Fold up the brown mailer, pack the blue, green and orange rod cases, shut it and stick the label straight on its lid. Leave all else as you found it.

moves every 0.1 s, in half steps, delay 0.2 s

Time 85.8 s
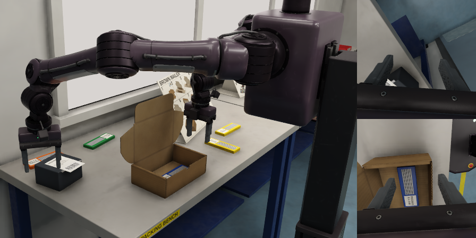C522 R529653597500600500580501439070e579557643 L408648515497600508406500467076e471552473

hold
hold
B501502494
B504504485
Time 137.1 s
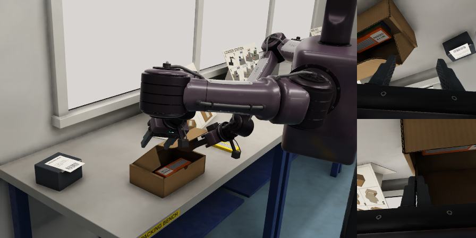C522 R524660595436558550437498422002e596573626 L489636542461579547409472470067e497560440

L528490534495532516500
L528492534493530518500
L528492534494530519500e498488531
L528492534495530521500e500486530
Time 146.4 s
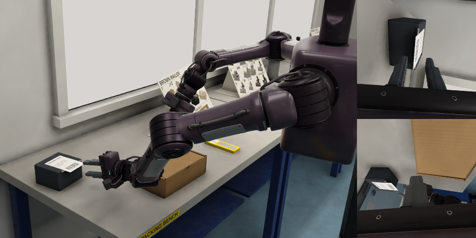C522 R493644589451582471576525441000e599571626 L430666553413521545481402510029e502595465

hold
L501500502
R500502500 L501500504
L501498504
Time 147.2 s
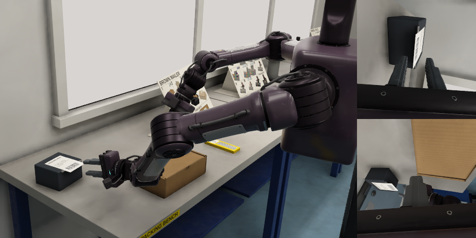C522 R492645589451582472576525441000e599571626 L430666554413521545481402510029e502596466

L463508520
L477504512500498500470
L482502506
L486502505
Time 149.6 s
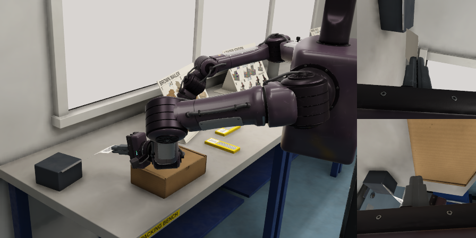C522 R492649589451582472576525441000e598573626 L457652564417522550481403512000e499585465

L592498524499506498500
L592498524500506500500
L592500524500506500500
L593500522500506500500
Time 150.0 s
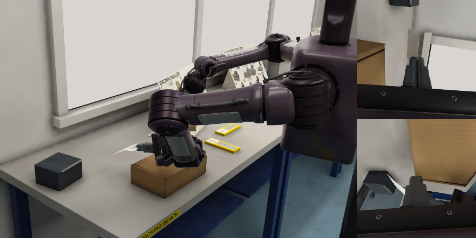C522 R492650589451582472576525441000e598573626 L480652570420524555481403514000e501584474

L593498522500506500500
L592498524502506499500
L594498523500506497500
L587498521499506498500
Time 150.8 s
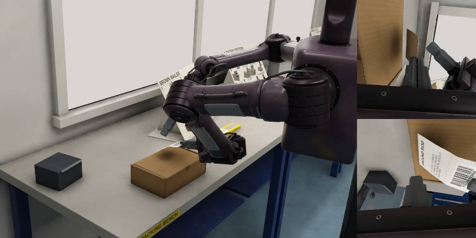C522 R493650589451582471576525441000e598573626 L510652578424525560481403515000e509584493

hold
L503498498
L505498496
R503496498 L504498495
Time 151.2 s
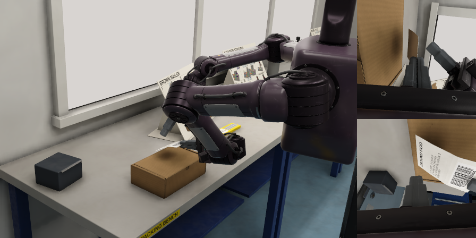C522 R492650589451582472576525441000e598573626 L510652578424525560480403515000e509584493

hold
hold
hold
R502510496 L500518497
R501522494 L499538498
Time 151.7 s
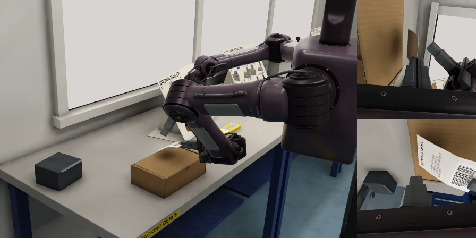C522 R493649589451582472576525441000e598573626 L510652578424525560480403515000e509584493

R499538496 L504542495498500497500
R500552497 L509536491495500494500
R502556499 L510530490494500492500
R502552496 L507524492494500492500
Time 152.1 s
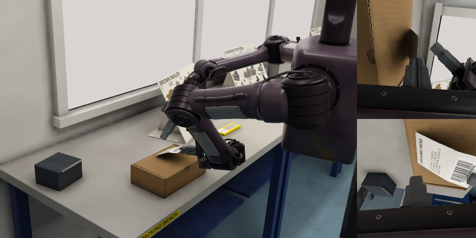C522 R492656589451582471577525441000e596576625 L511660578424527560479404517000e511590493

R502536496e488512494 L504514495495500494500
R503520498 L502504496498500497514
R502512499 L502498496
R503512498
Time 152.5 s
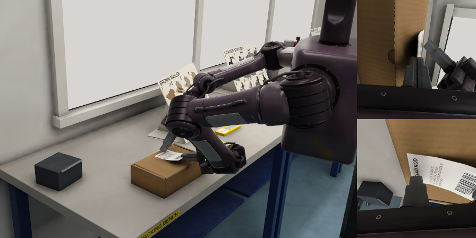C522 R492666589451582471576525441000e595579624 L511664577426533558474406521000e510594489

hold
R500506497
hold
hold
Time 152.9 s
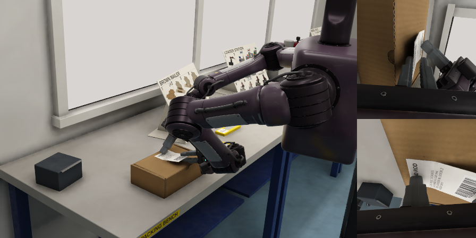C522 R493667589450582471576525441000e595580624 L511664577426533558474406521014e510594489

hold
hold
hold
hold
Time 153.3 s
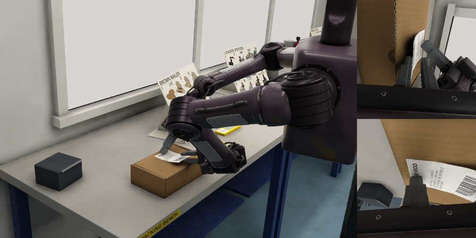C522 R493667589450582471576525441000e595580624 L512664577426533558474406521014e510594489

L498500497
L496500498
hold
hold
hold
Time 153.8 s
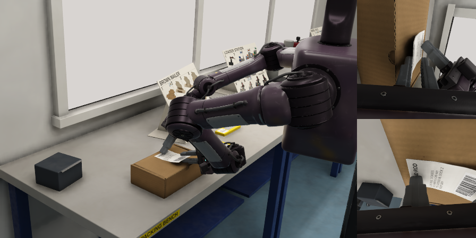C522 R493667589450582471576525441000e595580624 L511664577426533558474406521014e510594489

L525496480
R502504496 L540492461501500502536
R504494495 L517476445
R510486490 L484460435
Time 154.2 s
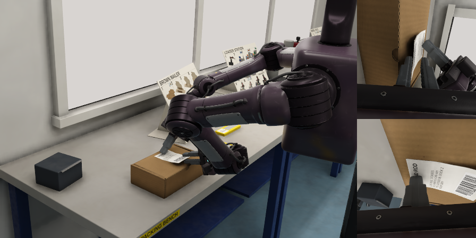C522 R493667589450582471576525441000e595580624 L516664573426533558474406520014e510591492

R532486472 L468454429
R549492459 L467452428e468420464
R539508469 L471452430e468414449
R515518489 L471452430e472418441
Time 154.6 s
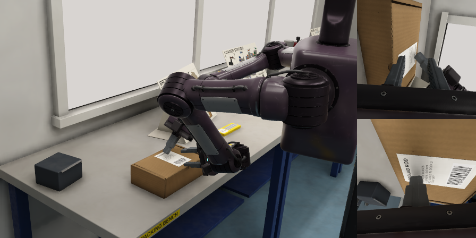C522 R499666584451582472576525441000e599579626 L510655558426533559474406520050e504574488

R502514499 L468454429e480424438
R499506498 L467458435e486436443
L481474460e493464463
R500502500 L494492485e495492484
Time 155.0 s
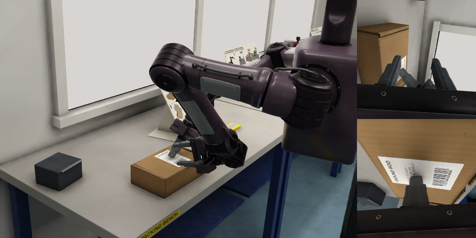C522 R501668583450582471576525441000e600580626 L503644542426532559475405520050e501556477

R502492499 L498498497e497500492
R507484492 Le496500495
R530484473
R550494461
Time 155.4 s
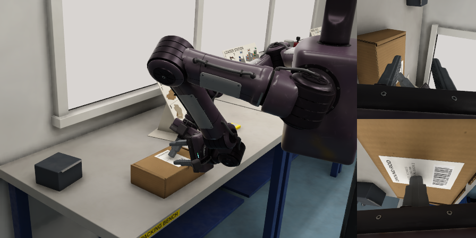C522 R501666582451582471576525441000e601580626 L502644542426533558474406520050e500555475

R539510469 L505498496500500500500
R513518488
R500514497
hold
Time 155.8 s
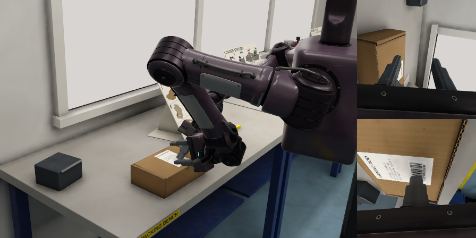C522 R508668577450582472576526441000e605581627 L503644542426533558474405520050e500555475

hold
L500500497
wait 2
R506466505500500500540e509478506
R517434513500500500540
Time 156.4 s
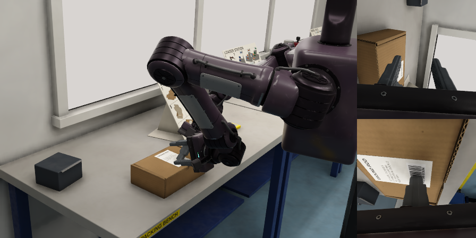C522 R508668577451582471576525441000e605581627 L503644542426533558474406520050e500555475

R537432527501500502540
R559452541500500500540
R568462549500500500540
R568468552500498500540
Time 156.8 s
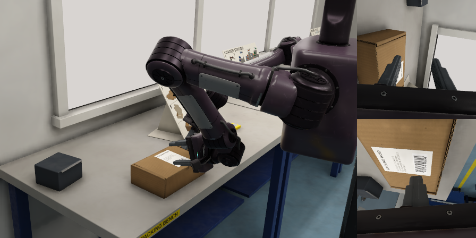C522 R516656583450582472576525440010e617574629 L503644542426533558474406520050e500555475

R567470550
R563474546
R537484527
hold
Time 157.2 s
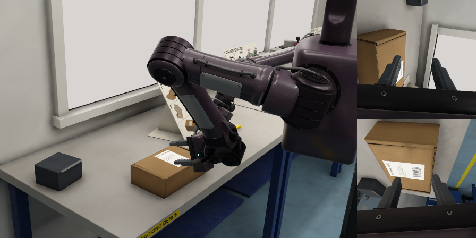C522 R531649595450582471577526441050e636571628 L503644542426533558474406520050e500555475

hold
hold
hold
hold
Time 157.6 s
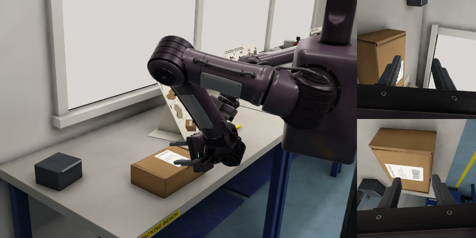C522 R532649596451582471577525441050e638571628 L502644542426533558474406520050e500555475

hold
hold
hold
R500498497
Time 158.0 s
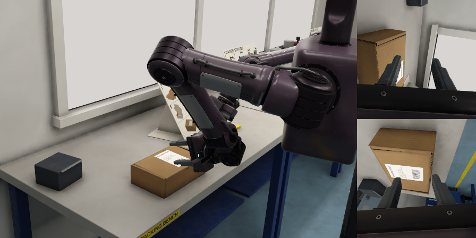C522 R532649596451582471577525441050e638571627 L503644542426533558474406520050e500555475

hold
hold
hold
hold
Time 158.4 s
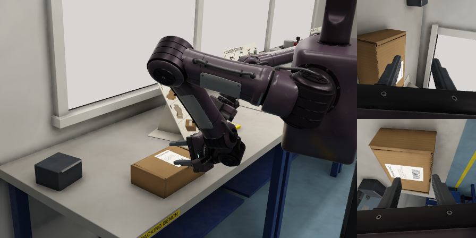C522 R532649596451582471577525441050e638571627 L503644542426533558474406520050e500555475

hold
hold
hold
hold
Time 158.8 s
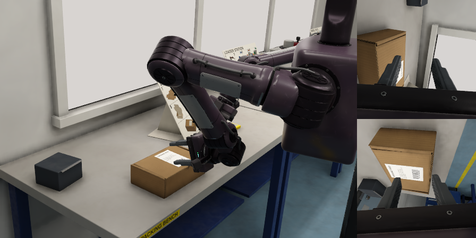C522 R532649596451582471577525441050e638571627 L503644542426533558474406520050e500555475

done
